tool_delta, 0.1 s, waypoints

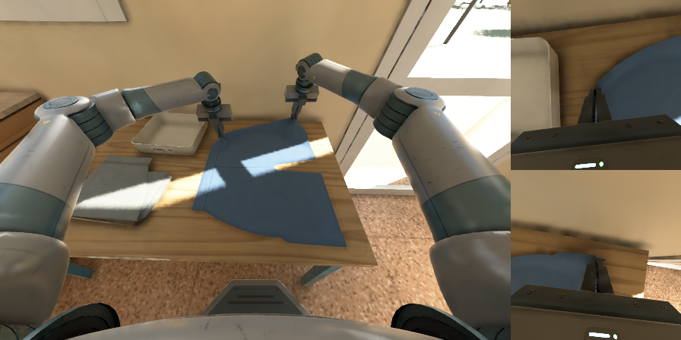R 189 455 743, 0 94 35, 100 0 0, 4. L -158 488 639, 0 96 29, 100 0 1, 5. Base. Head 0 49. Camera 527, 0 76 66, 100 0 0

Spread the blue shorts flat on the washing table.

R491500454499498500496 L498501480500497501495 B500499500 E498500
